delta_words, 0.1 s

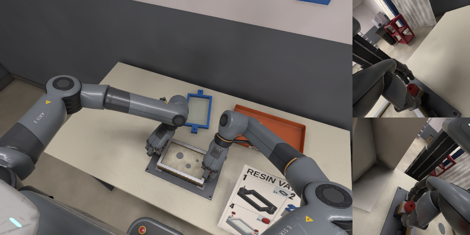R 122 758 258, 0 100 0, -59 0 -81, 45, tips 17 16 123, 26 77 125, 6 77 125, -13 40 67. L -98 758 359, 0 100 0, 72 0 69, 45, tips 17 -16 124, 26 -78 124, 6 -77 124, -13 -40 67. Base. Camera 1699, -3 83 55, 100 3 0

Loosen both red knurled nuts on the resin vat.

R near 1 ccw 1 close 23t500512500i499488500m500488500r500500499 L near 1 ccw 1 close 22t500488500i499511500m500512500r500500500 B500500500
